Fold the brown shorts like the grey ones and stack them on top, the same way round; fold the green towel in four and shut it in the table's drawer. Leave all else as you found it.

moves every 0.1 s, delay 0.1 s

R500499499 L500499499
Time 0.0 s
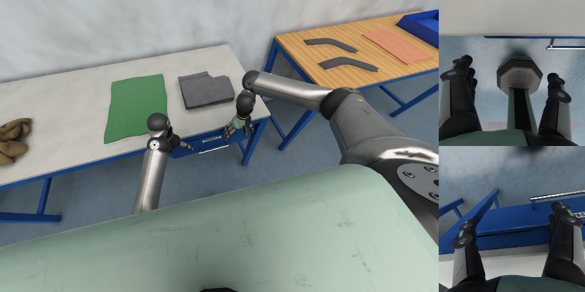C562 R527663359499600500403499478126t500425645i523574647m500574647r477574647e590576326 L449659330500600500598500522126t500576645i523426647m500426647r477426647e439629245 E487562

R500499499 E510497
E535489
E568478
E599468
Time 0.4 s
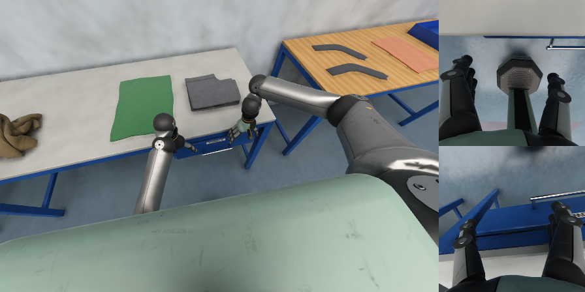C559 R543664354499600500401499490126t500425645i523574647m500574647r477574647e601577314 L461660335500600500600500509126t500576645i523426647m500426647r477426647e441630251 E494560

E617462
E619462
E603467
E571477
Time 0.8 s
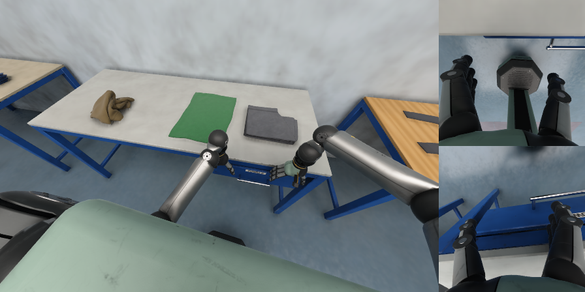C551 R589666322499600500406499533126t500425645i523574647m500574647r477574647e625579261 L507662340500600500594500466126t500576645i523426647m500426647r477426647e453632273 E519551

hold
hold
hold
hold
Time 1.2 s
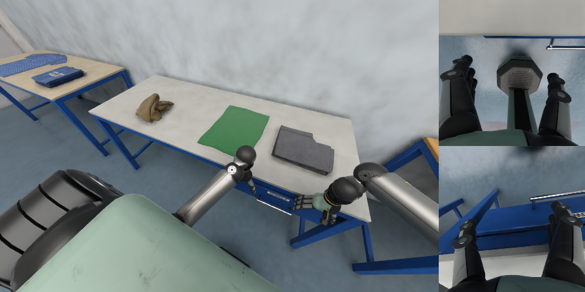C548 R604667304499600500413499550126t500425645i523574647m500574647r477574647e628580237 L527663336500600500586500450126t500576645i523426647m500426647r477426647e462633280 E530548

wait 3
R499497500 L499498500
R499492500e499493501 L499492500e501492501
R499485499e499485501 L499485500e501484500
R499478499e499480501 L499479499e501479500
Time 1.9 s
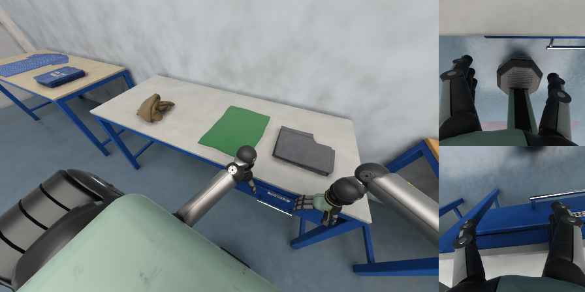C548 R605667303499600500413499550126t500425645i523574647m500574647r477574647e628579237 L527663336500600500586500449126t500576645i523426647m500426647r477426647e462632280 E530548

R499474499e500478501 L499475499e502479502
R499473500e500477502 L499473499e502479503
R499477500e500479502 L499477499e502479502
R499480499e499480501 L499480500e501480501
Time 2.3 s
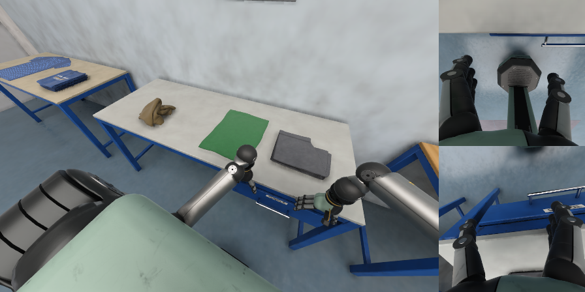C548 R605665304499600500413499550126t500425645i523574647m500574647r477574647e628578237 L527661335500600500586500449126t500576645i523426647m500426647r477426647e462632280 E530548

R499480499e499481501 L499480500e501480501
R499479499e499481501 L499480500e501480500
R498479499e499480502 L499479499e502480500
R499480500e499480502 L499480499e501480500
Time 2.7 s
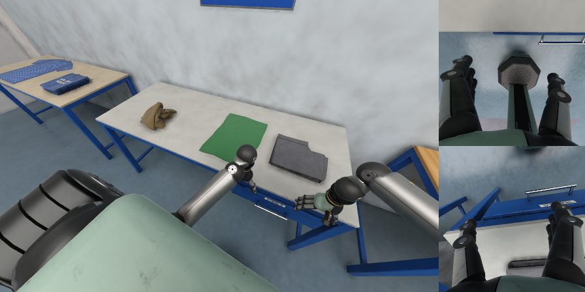C548 R605665303499600500413499550126t500425645i523574647m500574647r477574647e628578237 L527661336500600500586500449126t500576645i523426647m500426647r477426647e462632280 E530548

R499481500e499481502 L499481500e501480501
R499479500e499480501 L499480500e501479501
R499482499e499481501 L499482499e501479500
R499487499e498485501 L499488499e500482499
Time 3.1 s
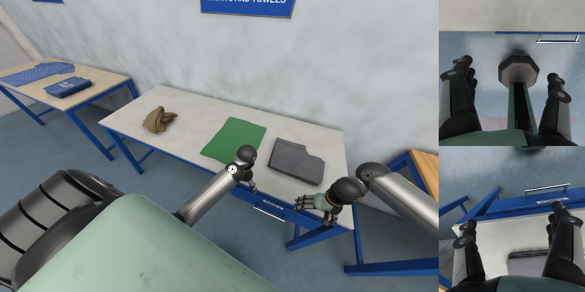C548 R605666304499600500413499550126t500425645i523574647m500574647r477574647e628578237 L527662336500600500586500449126t500576645i523426647m500426647r477426647e462632280 E530548

hold
hold
hold
hold
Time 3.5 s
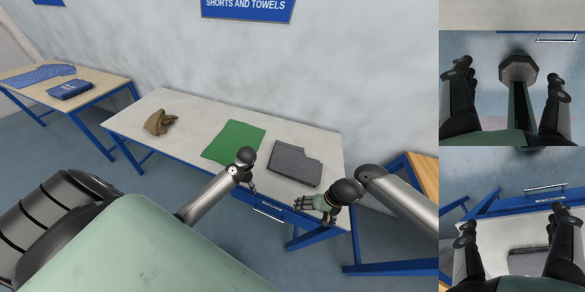C548 R605668303499600500413499550126t500425645i523574647m500574647r477574647e628580237 L527664335500600500586500449126t500576645i523426647m500426647r477426647e462633280 E530548

hold
R500494494500496500500e504492498
R501490489500493500500e508485495
R502487486500491500500e510481493
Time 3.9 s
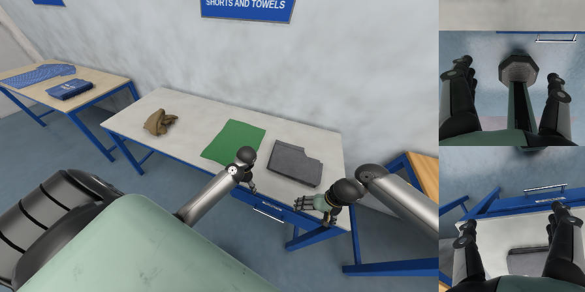C548 R605666302499600500411499546126t500425645i523574647m500574647r477574647e630577235 L527663335500600500586500449126t500576645i523426647m500426647r477426647e462633279 E530548

R502485484500489500500e511480490
R503482481500487500500e511478488
R504481480500485499500e511477486
R504481479500485499500e510475486
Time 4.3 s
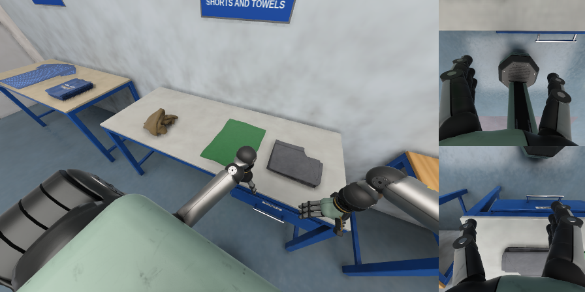C548 R607660294499600500405499530126t500425645i523574647m500574647r477574647e635567229 L527663335500600500586500449126t500576645i523426647m500426647r477426647e462633280 E530548

R503480477500484500500e509472486
R504479477500484500500e508471485
R504480478499485500500e507474483
R503481479499485500500e505476485
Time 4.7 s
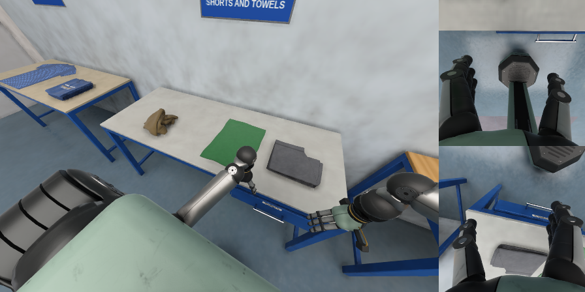C548 R608652286500600501400500509126t500425645i523574647m500574647r477574647e638558223 L527663336500600500586500449126t500576645i523426647m500426647r477426647e462633280 E530548

R503482479500485500500e504478484
R503482480500486500500e504480482
R502484483499488500500e502483486
R501487486499490500500e501483490
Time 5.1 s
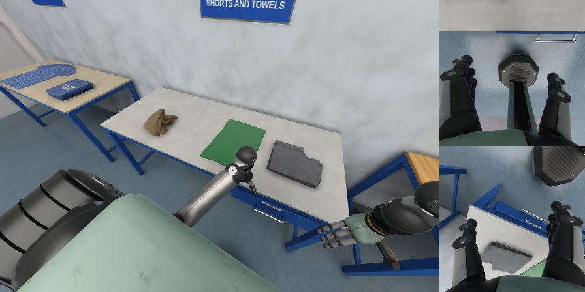C548 R611644276500600501401500484126t500425645i523574647m500574647r477574647e640547213 L527664336500600500586500449126t500576645i523426647m500426647r477426647e462634280 E530548

R501489489500492500500e500485491
R500493494500496500500
hold
R499499499
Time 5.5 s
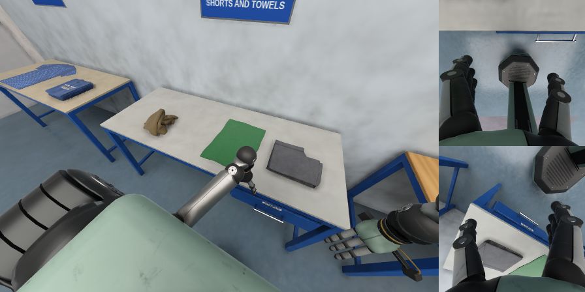C548 R611641272500600501403500475126t500425645i523574647m500574647r477574647e640543210 L527664336500600500586500449126t500576645i523426647m500426647r477426647e462633280 E530548

hold
hold
hold
R498498499
R497498499
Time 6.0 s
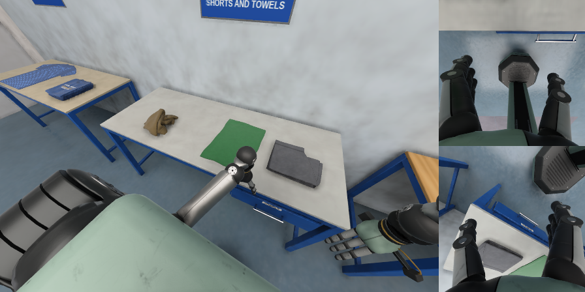C548 R611641272500600500403500475126t500425645i523574647m500574647r477574647e640543210 L527664336500600500586500449126t500576645i523426647m500426647r477426647e462633280 E530548

hold
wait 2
L499498500
L500497501501502500500
L503496503504504500500
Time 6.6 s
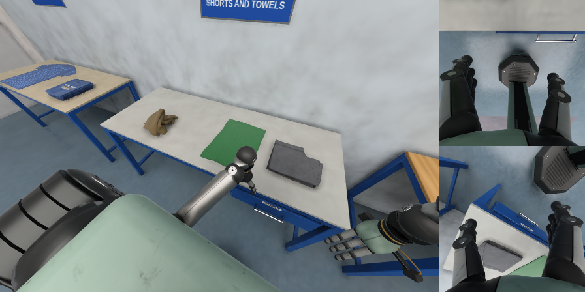C548 R611640272500600500403500475126t500425645i523574647m500574647r477574647e640543210 L527663336500600500586500449126t500576645i523426647m500426647r477426647e462633280 E530548

L506493505506506500500
L509490507508509501500
L512488509510513502500
L513487510512515502500
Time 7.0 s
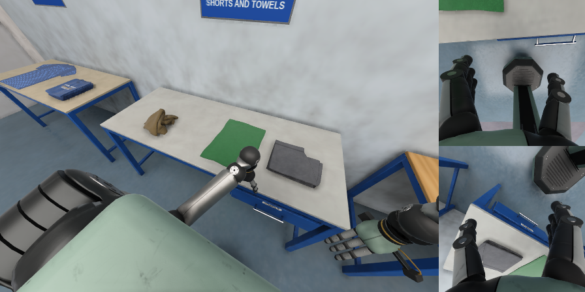C548 R611640272500600500403500475126t500425645i523574647m500574647r477574647e640543210 L531660339499599511579507440126t500576645i523426647m500426647r477426647e461632286 E530548

L515485510513517503500
L516484509515519504500
L517485508516522504500
L517487507517524506500
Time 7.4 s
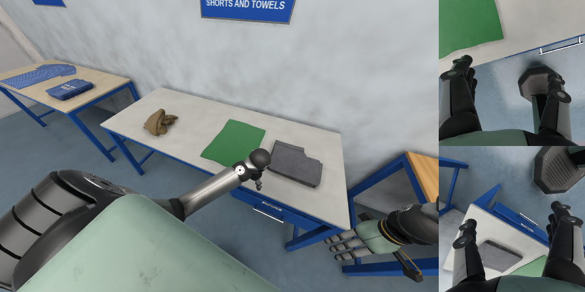C548 R611640272500600500403500475126t500425645i523574647m500574647r477574647e640543210 L538654343499595532559526424126t500576645i523426647m500426647r477426647e458629297 E530548

L517487507518526507500
L520485509520532508500
L526480512523540509500
L530475513523544510500
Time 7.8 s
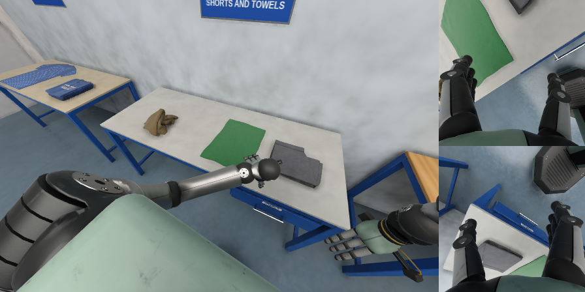C548 R611640272500600500403500475126t500425645i523574647m500574647r477574647e640543210 L547648348509581557517555418126t500576645i523426647m500426647r477426647e454620314 E530548

L532472512523548512500
L529475507523549515500e489465539
L522480502523549518500e487462537
L511488498521547521500e486460532
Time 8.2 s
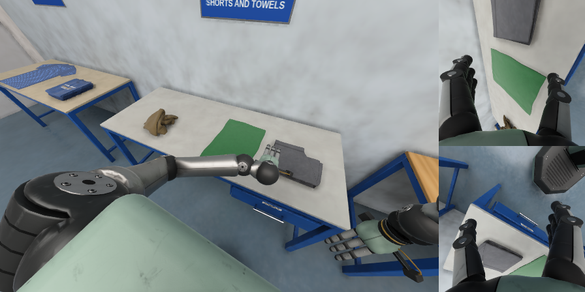C548 R611640272500600500403500475126t500425645i523574647m500574647r477574647e640542210 L561637352540564566453576455126t500576645i523426647m500426647r477426647e449603332 E530548

L500496496519546524500e485458528
L488504496517544526500e482456525
L476509498515542527500e480456521
L465512500513539528500e479456517
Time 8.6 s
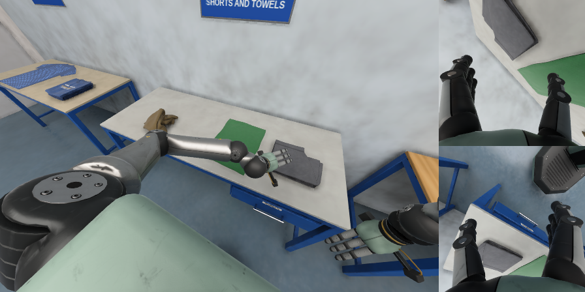C548 R611640272500600500403500475126t500425645i523574647m500574647r477574647e640543210 L560637351556565550418554521126t500576645i523426647m500426647r477426647e442584343 E530548

L455513502510536528500e481456512
L448511503506532528500e480458510
L442509503503529527500e480461506
L439507502501526525500e481464502
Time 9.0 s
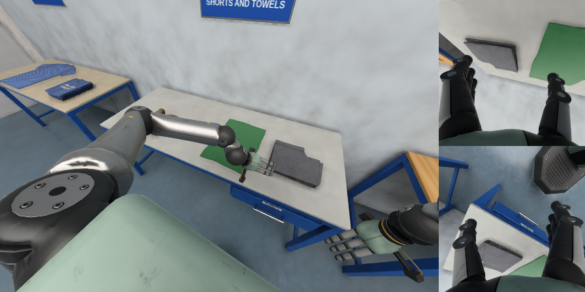C548 R611640272500600500403500475126t500425645i523574647m500574647r477574647e640542209 L539643352547582533428514568126t500576645i523426647m500426647r477426647e432566347 E530548

L438504502499523524500e483468500
L438500500497519522500e484472498
L442497497495516519500e484475497
L446495496493514517500e486480496
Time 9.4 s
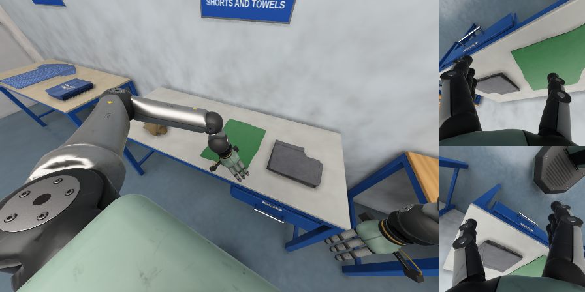C548 R611640272500600500403500475126t500425645i523574647m500574647r477574647e640543210 L511645352525595519453495588126t500576645i523426647m500426647r477426647e422553346 E530548

L452494495493512514500e487483496
L459493493493509512500e490485496
L465493492494507510500e491488497
L473494493495506507500e493490497
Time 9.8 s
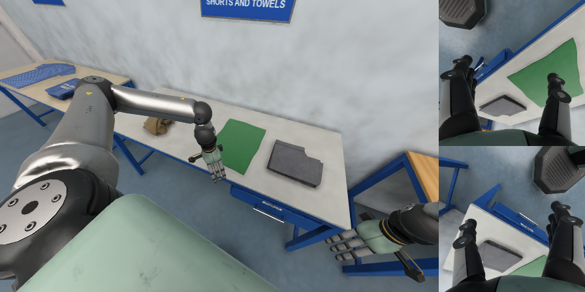C548 R611639272500600500403500475126t500425645i523574647m500574647r477574647e641542209 L493642350509599507467496594126t500576645i523426647m500426647r477426647e417547344 E530548

L479495494495505506500
L486496496497503504500
L493497498
hold
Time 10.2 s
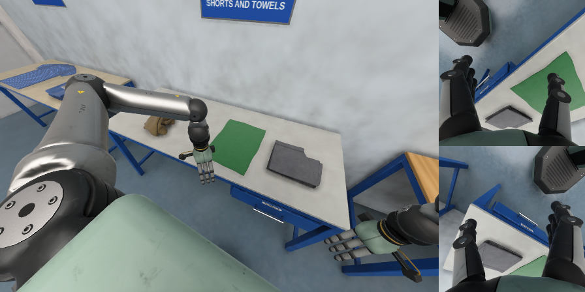C548 R611641272500600500403500475126t500425645i523574647m500574647r477574647e641543210 L482642348500600500475500597126t500576645i523426647m500426647r477426647e413546342 E530548

hold
hold
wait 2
L499499498
hold
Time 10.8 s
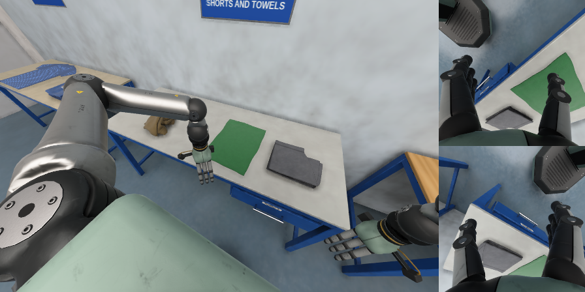C548 R611641272500600500403500475126t500425645i523574647m500574647r477574647e641543210 L482641348500600500475500597126t500576645i523426647m500426647r477426647e414546342 E530548

hold
hold
E490488
E471465
E450440
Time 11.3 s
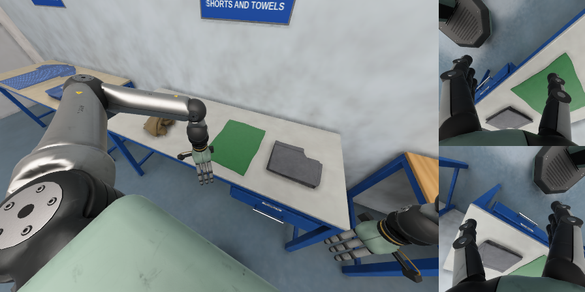C547 R611641273500600500403500474126t500425645i523574647m500574647r477574647e641543211 L481642347500600500474500597126t500576645i523426647m500426647r477426647e413546341 E530547

E443431
E454445
R500499499
hold
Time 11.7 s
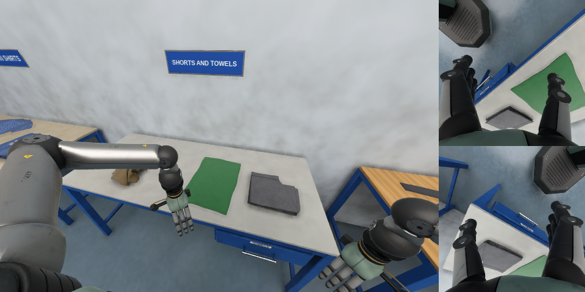C531 R598647293500600500412500453126t500425645i523574647m500574647r477574647e642549240 L455647336500600500452500588126t500576645i523426647m500426647r477426647e390552314 E516532

hold
hold
hold
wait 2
B500501500
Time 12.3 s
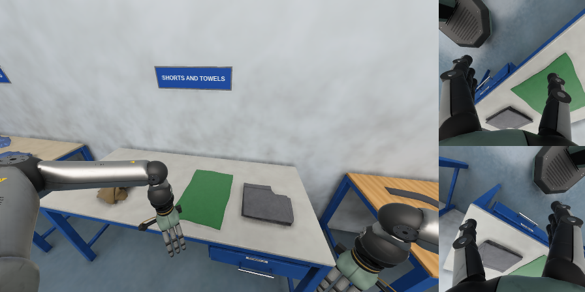C530 R597648295500600500413500450126t500425645i523574647m500574647r477574647e641550243 L452648334500600500450500587126t500576645i523426647m500426647r477426647e387552311 E515530

B501505500
B502511500
B503516501
L497501500499500500500 B504521501
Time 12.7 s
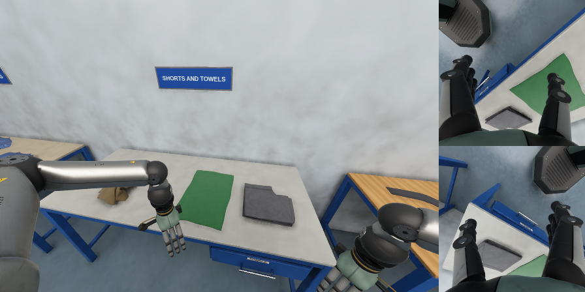C530 R596648295499600500413500451126t500425645i523574647m500574647r477574647e640550243 L452648335500600501450499587126t500576645i523426647m500426647r477426647e387552312 E515530

B505526501
B506530501
B507534501
R499499499 L499499499 B508539501
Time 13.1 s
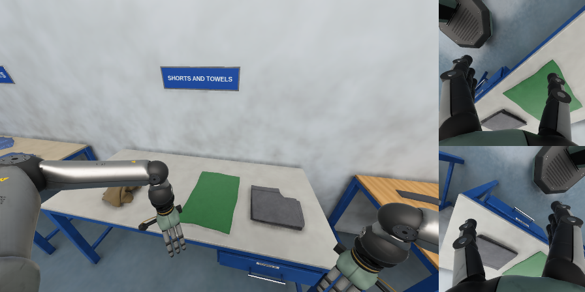C530 R597648295500600500413500450126t500425645i523574647m500574647r477574647e643550242 L452648334500600500450500587126t500576645i523426647m500426647r477426647e389552311 E515530

B508544502
B509548502
B510553502
B511556502
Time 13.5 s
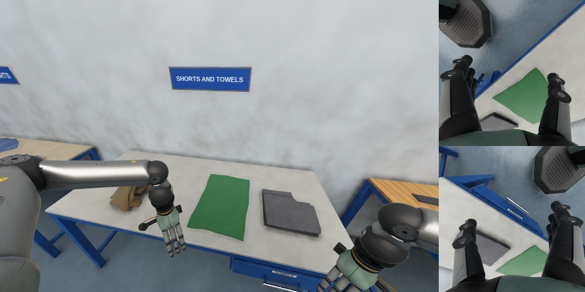C530 R596648295500600500413500451126t500425645i523574647m500574647r477574647e643550242 L452648334500600500450500587126t500576645i523426647m500426647r477426647e390552310 E515530

B511558502
B512562502
B512563502
B512567502
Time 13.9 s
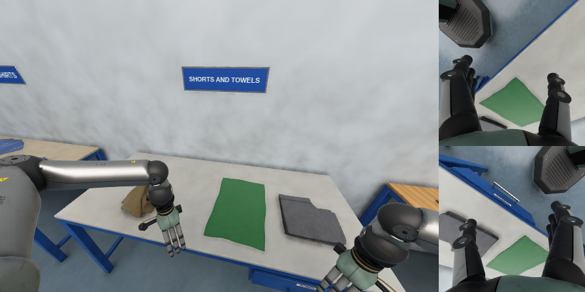C530 R597648295500600500413500450126t500425645i523574647m500574647r477574647e641550243 L452648334500600500450500587126t500576645i523426647m500426647r477426647e388552311 E515530

B513568502
B513569503
B514571503
B514573502
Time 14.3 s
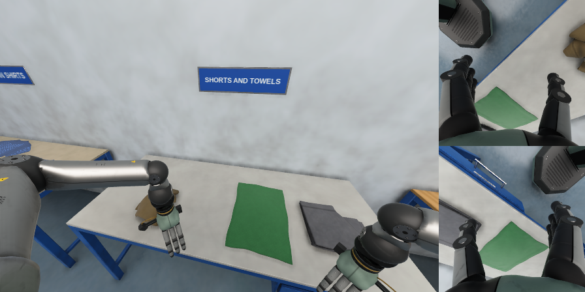C530 R597648295500600500413500450126t500425645i523574647m500574647r477574647e641550243 L452648334500600500450500587126t500576645i523426647m500426647r477426647e388552312 E515530

B514572502
B513572503
B514572503
B513570502
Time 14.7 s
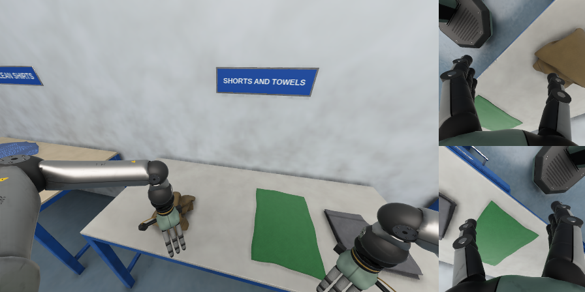C530 R597648295500600500413500450126t500425645i523574647m500574647r477574647e645550241 L452648334500600500450500587126t500576645i523426647m500426647r477426647e391552310 E515530

B514571502
B513569502
B513567503
B512565503
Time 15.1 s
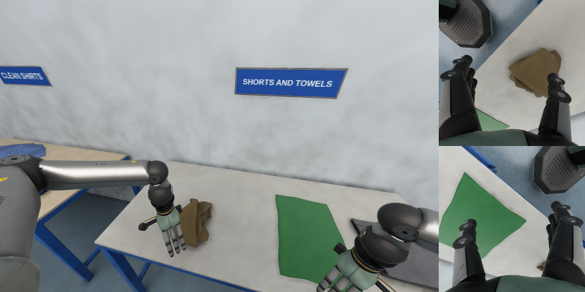C530 R597647295500600500413500450126t500425645i523574647m500574647r477574647e641550243 L452648334500600500450500587126t500576645i523426647m500426647r477426647e388552311 E515530

B512562502
B511560502
B510555502
B510553502
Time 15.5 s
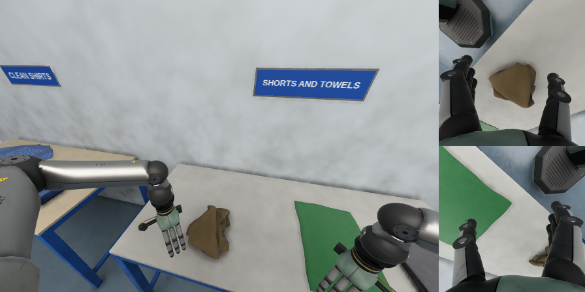C530 R597647295500600500413500451126t500425645i523574647m500574647r477574647e642549243 L453648334500600500450500587126t500576645i523426647m500426647r477426647e388552311 E515530

B510550501
B509546501
B508541501
B507537502
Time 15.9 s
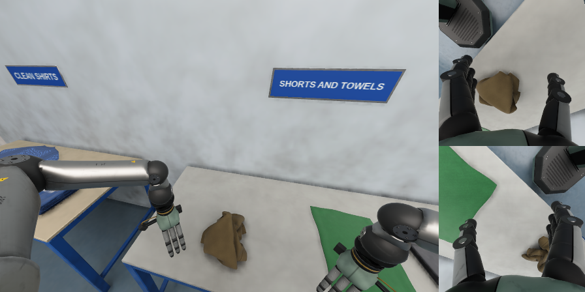C530 R597647295500600500413500451126t500425645i523574647m500574647r477574647e642549242 L453648334500600499450500587126t500576645i523426647m500426647r477426647e388552311 E515530

B506532501
B505528501
B504522501
B504517501
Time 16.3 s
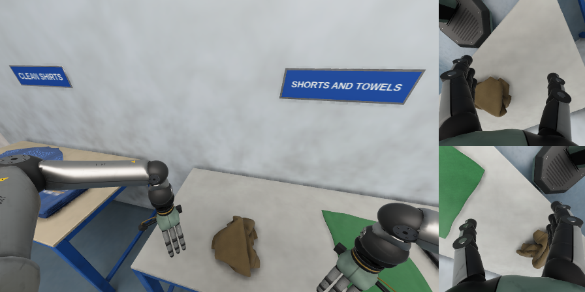C530 R597647295500600500413500451126t500425645i523574647m500574647r477574647e643550242 L453648334500600500450500587126t500576645i523426647m500426647r477426647e390552311 E515530

B503512500
B501507500
hold
hold
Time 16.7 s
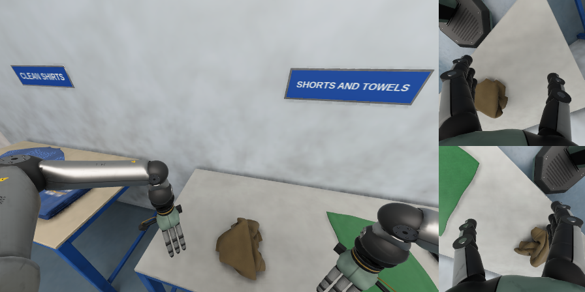C530 R597647295500600500413500450126t500425645i523574647m500574647r477574647e642549242 L453648334500600499450500587126t500576645i523426647m500426647r477426647e388552311 E515530

hold
hold
hold
hold
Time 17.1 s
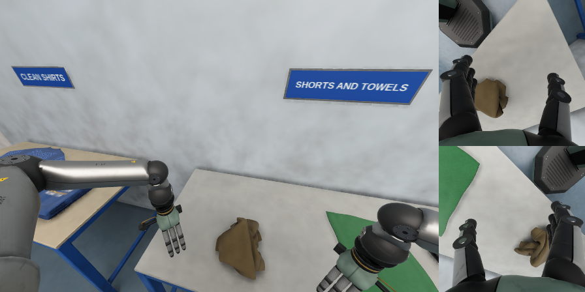C530 R597648295500600500413500450126t500425645i523574647m500574647r477574647e641550243 L452648334500600500450500587126t500576645i523426647m500426647r477426647e388552311 E515530

hold
hold
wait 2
E497504
E484523
